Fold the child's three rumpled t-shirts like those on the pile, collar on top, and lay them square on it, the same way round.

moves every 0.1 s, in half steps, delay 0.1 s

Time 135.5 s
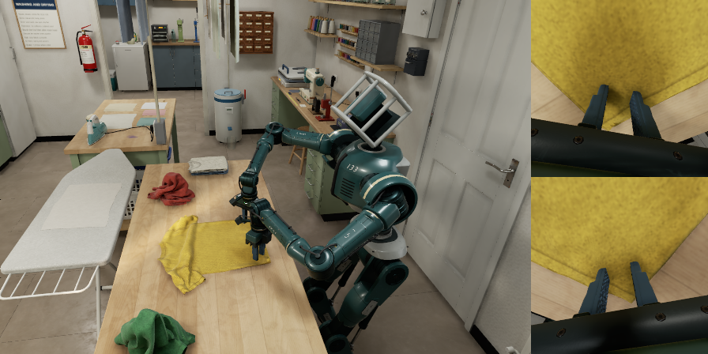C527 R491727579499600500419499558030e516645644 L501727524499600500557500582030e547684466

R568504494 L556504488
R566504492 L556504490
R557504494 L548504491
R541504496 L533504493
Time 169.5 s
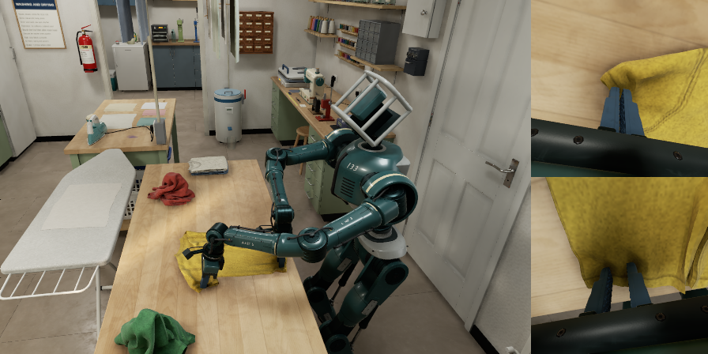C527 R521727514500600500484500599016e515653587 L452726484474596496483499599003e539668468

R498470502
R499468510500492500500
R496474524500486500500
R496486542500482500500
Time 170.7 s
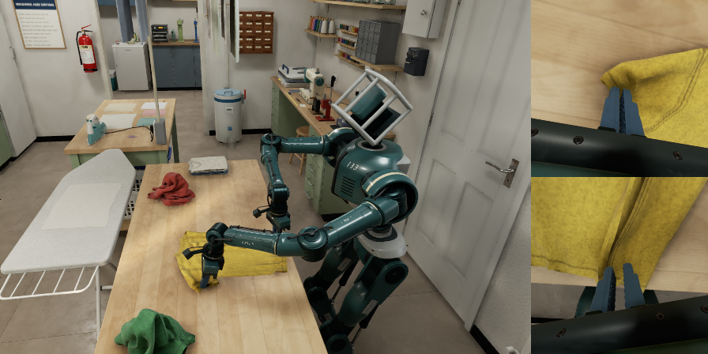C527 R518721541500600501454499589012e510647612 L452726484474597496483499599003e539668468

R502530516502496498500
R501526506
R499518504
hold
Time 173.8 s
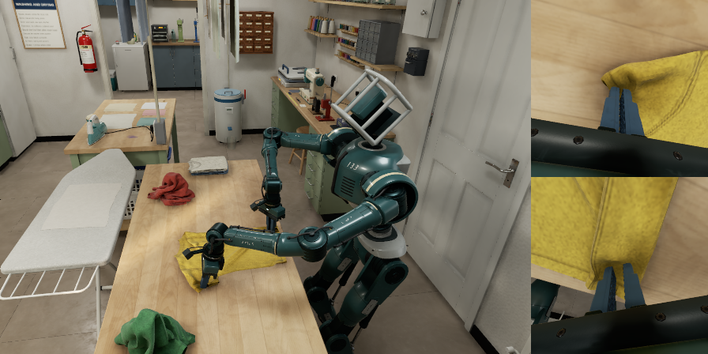C527 R513727566499600501433499574012e513649638 L452726484474597496483499599003e539668468

hold
R498500498500500498516
R497494493
R498480490502504498500
R500464488502508500500
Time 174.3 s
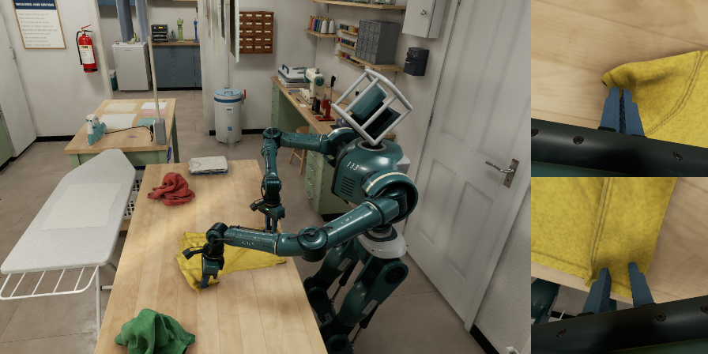C527 R513726566500600501433499574028e513649637 L452726484474597496483499599003e539668468

R501452480500516500500
R502450474500524500500
R504454460500528500500
R508460447500528500500e491476450
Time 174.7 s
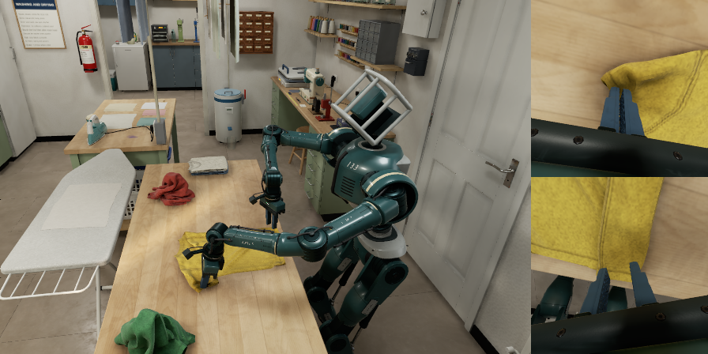C527 R513716561500600501444499583028e512645634 L452726484474597496483499599003e539668468

R510468437500526500500
R510476435500526500500
R509484443500520500500
R507492455500514500500
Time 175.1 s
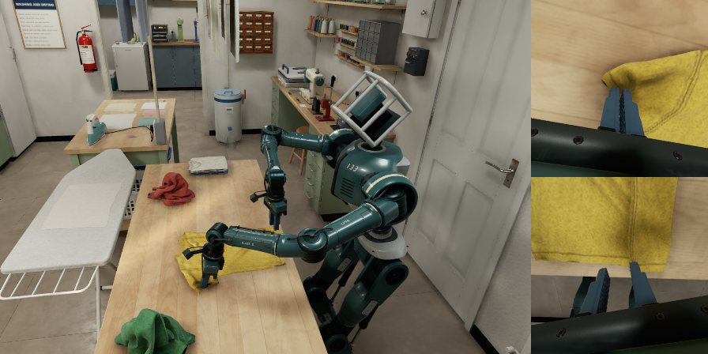C527 R516709548500600501461499592028e511641623 L452726484474597496483499599003e539668468

R504496470500510500500
R503500482498506500500
R501500490
hold
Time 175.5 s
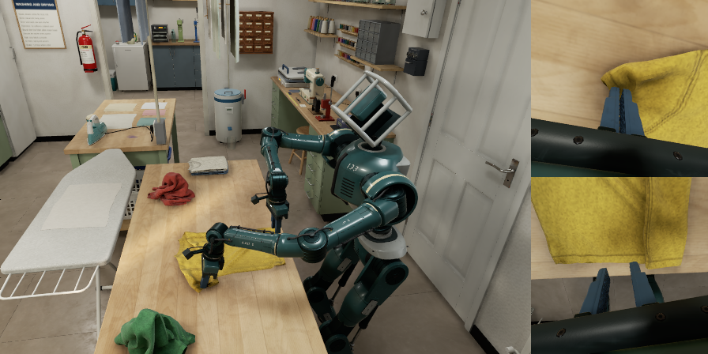C527 R517709542500600501467499594028e510641616 L452726484474597496483499599003e539668468

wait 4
R498502500
hold
hold
R498500500
hold
R498500498500500500503
R499502492500502500500
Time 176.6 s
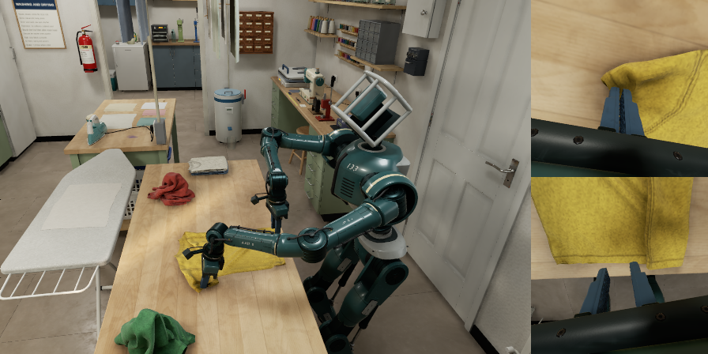C527 R517709542500600501466499594031e510641615 L452726484474597496483499599003e539668468

R502502484500502500495
R502502472500504500500
R500504460500506500500
R500512445500510500505
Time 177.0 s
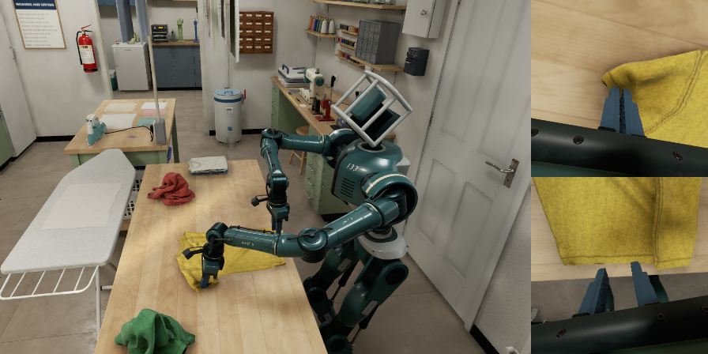C527 R517709537500600501469499595031e510642612 L452726484474597496483499599003e539668468

R501520437500512500500
R500530433500512500500
R498538435500514500500
R495542439500514500500
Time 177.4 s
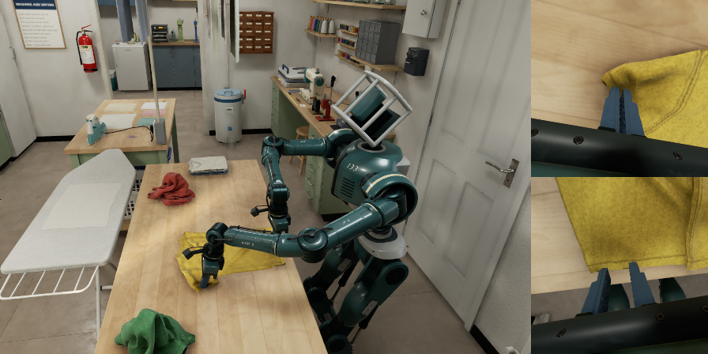C527 R518714524501600501477499597026e512645599 L452726484474597496483499599003e539668468

R496544449500512502500e514522446
R497546465
R499544482
R499532494498500500500
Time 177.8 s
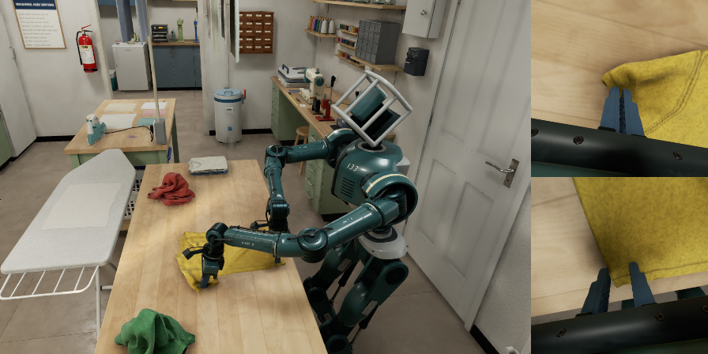C527 R517723515500600502484498599026e515651588 L452726484474597496483499599003e539668468

R498518498
R498508500
hold
hold
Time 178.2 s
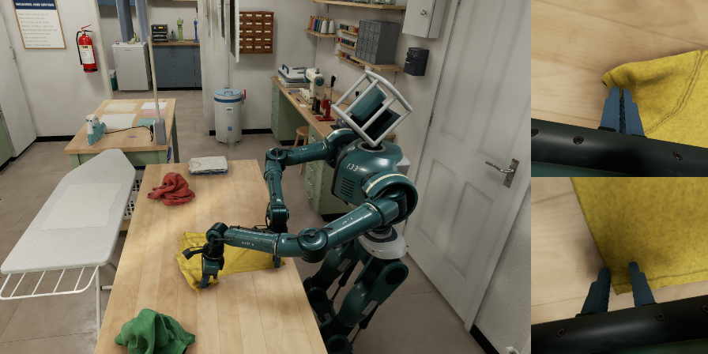C527 R517727514501600501484499599026e515654587 L452726484474597496483499599003e539668468

hold
R500502500
R500504500
R500506500
R498506500
R500508500
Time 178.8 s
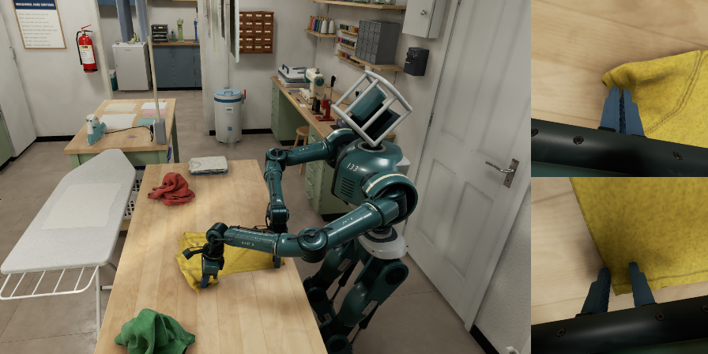C527 R517727514500600501484499599026e515654587 L452726484474597496483499599003e539668468

hold
R500506500
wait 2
R500506500500500500490
R500506500500500500490
R500506500500500500490
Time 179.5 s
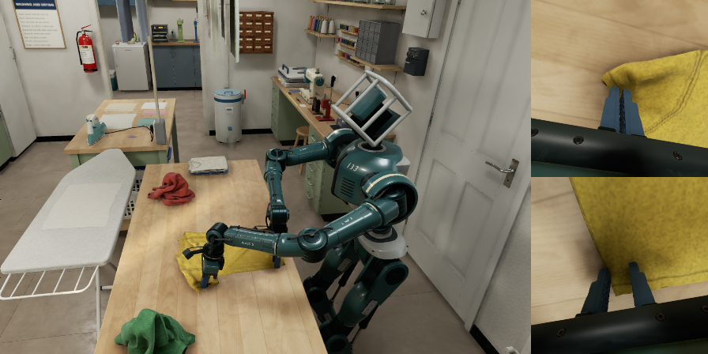C527 R517727514500600501484499599024e515654587 L452726484474596496483499599003e539668468

R500506498500500498492
R500506498500500498493
hold
R500506500500500500495
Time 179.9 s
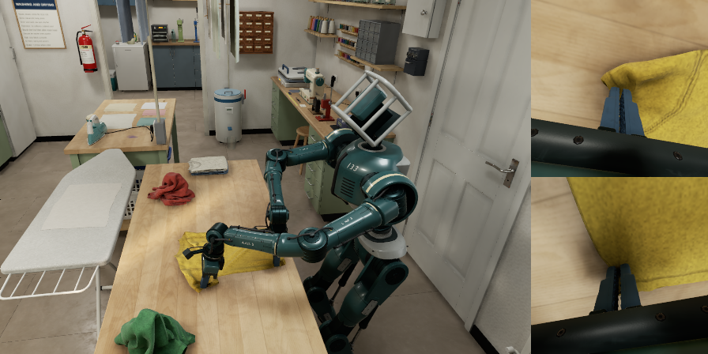C527 R517727514501600501484499599006e515654586 L452726484474596496483499599003e539668468

hold
hold
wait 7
R498494502
R498484502500498500500
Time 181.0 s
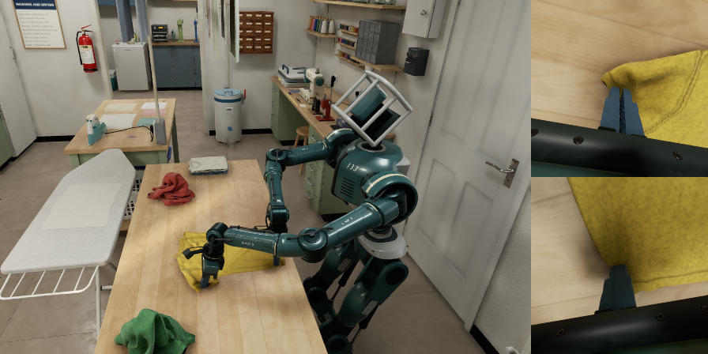C527 R517727514501600501484499599000e515654587 L452726484474596496483499599003e539668468

R498478502
R500480502
R500488502
R498504500 L500500500500500500500
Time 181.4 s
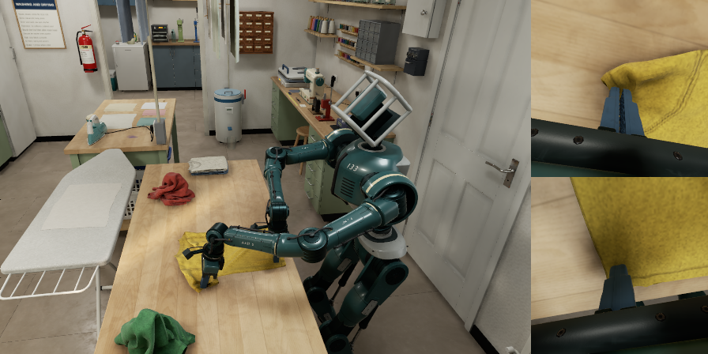C527 R517724515500600501483499599000e515652588 L452726484474597496483499599003e539668468

R498508498
R500506498
hold
hold
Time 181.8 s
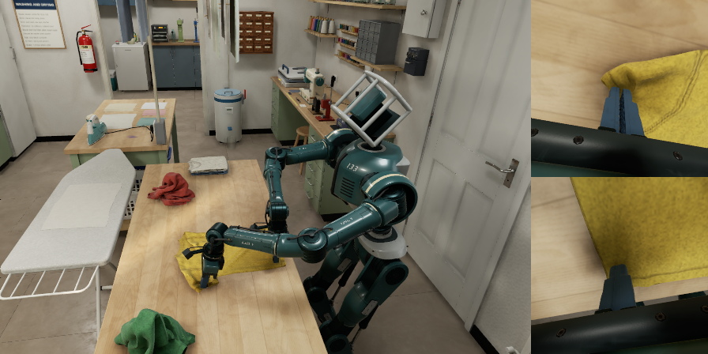C527 R517724514500600501483499599000e515653587 L452726484474597496483499599003e539668468

R500500500500500500536
hold
hold
hold
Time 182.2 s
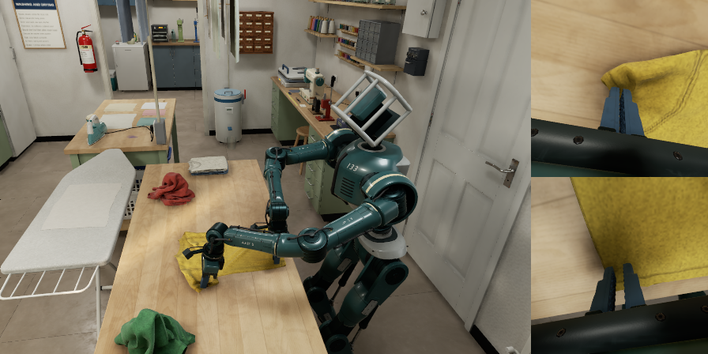C527 R517724514500600501483499599017e515653587 L452726484474597496483499599003e539668468

hold
hold
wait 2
R497504506500500500497
R496508512500500500507
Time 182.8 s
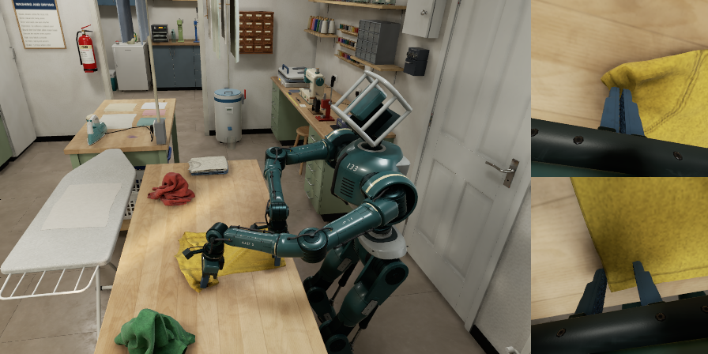C527 R517724514500600501483499599036e515653587 L452726484474597496483499599003e539668468

R497514510
R499516506
R500512502
hold
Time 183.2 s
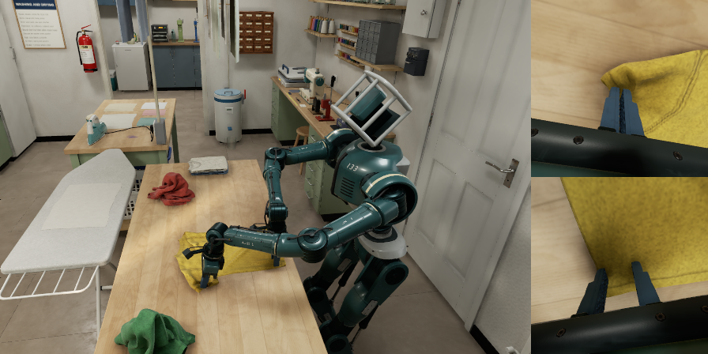C527 R516726516500600501483499599033e514654589 L452726484474597496483499599003e539668468

hold
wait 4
R500504500
R500506500
R500508500
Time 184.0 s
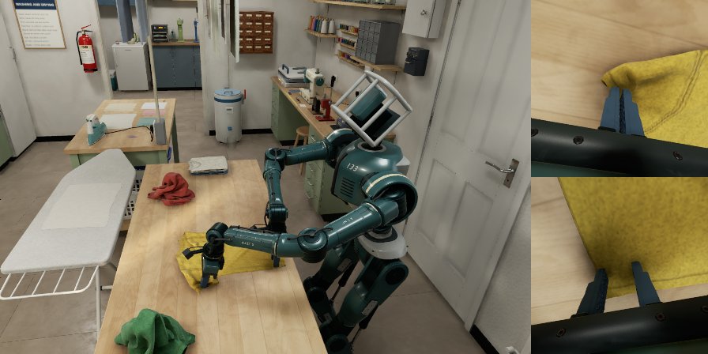C527 R516727516500600501483499599033e515654589 L452726484474597496483499599003e539668468

R500508500
hold
hold
L498502500
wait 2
R500506500500500500490
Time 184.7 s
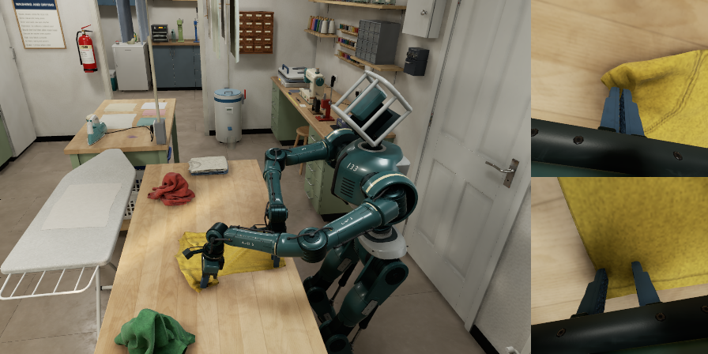C527 R516727516500600501483499599033e515654589 L452726484474596496483499599003e539668468

R500506500500500500490
R500506500500500500490
R502506500500500500490
R502508500500500500490
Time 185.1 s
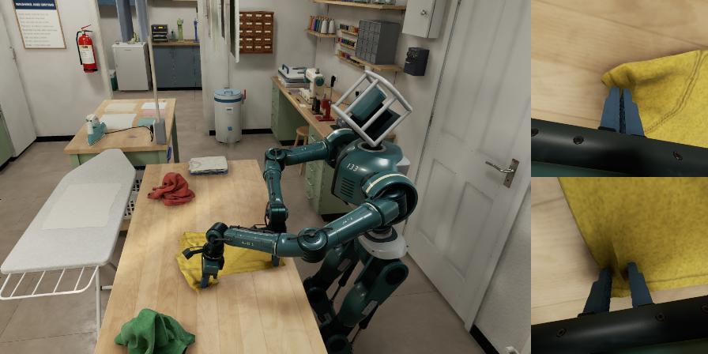C527 R516727516500600501483499599019e515654589 L452726484474597496483499599003e539668468

R500508502500500500493
R500506502500500500493
hold
hold
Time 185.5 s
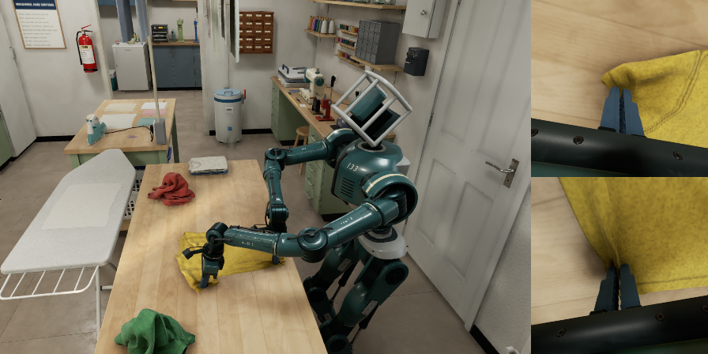C527 R516727516500600501483499599005e514654589 L452726484474597496483499599003e539668468

hold
hold
hold
R500508500
hold
R500506500
hold
hold
hold
hold
R500508500
hold
R500506500
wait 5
R500508500
hold
R500506500
hold
hold
hold
hold
R500508500
hold
R500506500
hold
hold
hold
R500508500
hold
R500506500
hold
hold
hold
R500508500
hold
R500506500
hold
hold
hold
R500508500
hold
R500506500
hold
hold
R500504502 L500498502
R498502502498500498500 L499492504
R499500504 L499482510500500502500
R499496506496502499500 L498472516499500504500
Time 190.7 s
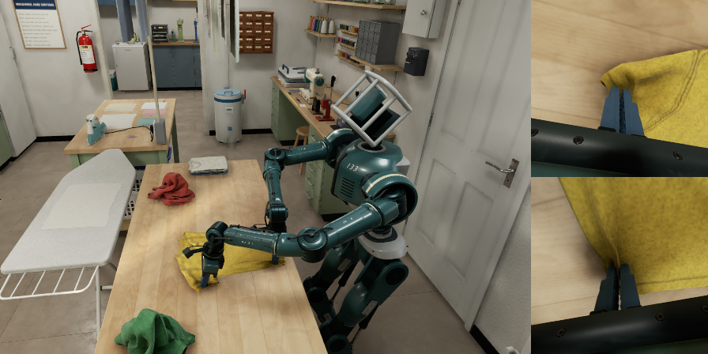C527 R516727516501600500483500599005e514655590 L452725484474596496483499599003e539668468

R499490506494502499500 L497462520499500506500
R499486508492500499500 L498458524499500508500
R499486510492500499500 L497458532499500508500
R499488510490500497500 L496462538497500508500
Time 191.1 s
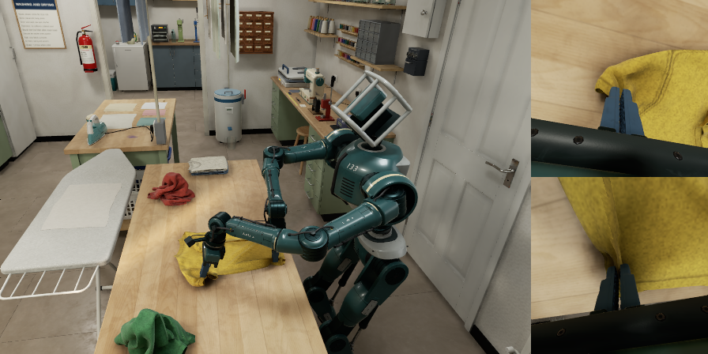C527 R516725518501600496484505599005e513654593 L452717489469595495483499599003e539666466

R499490510488500496500 L492464541495500507500
R499494510488500498500 L490468541495500509500
R499494510488500498500 L492470541495502509500
R499494510488500498500 L493472544493502509500
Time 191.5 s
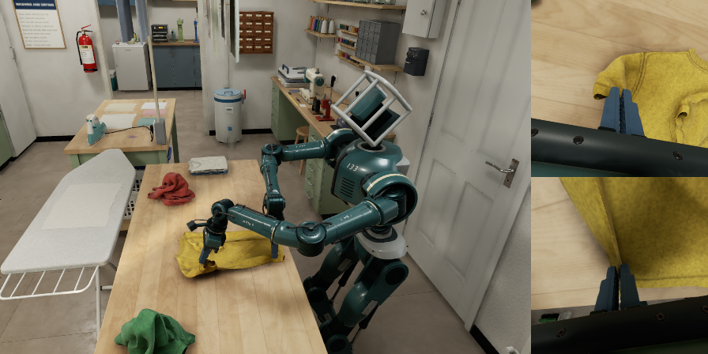C527 R516723520503599486484514598005e511654602 L450709499463592492483502599003e537663469

R498496512488500498500 L493474545492500511500
R498498512486500498500 L493480547492500511500e489486523
R498498514486500498500 L495484548493500509500
R498498516486500498500 L495486548493500509500
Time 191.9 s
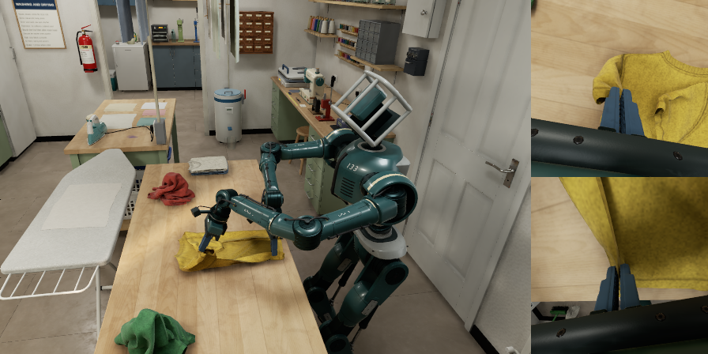C527 R515722523505597477484524596005e510656610 L448704509456589486483507598003e535660474

R498500516486500496500 L493498549491502509500
R498500514486500496500 L493508549491502509500
R498500514486500498500 L493514549491502509500
R498500516484500498500 L493516549491502509500
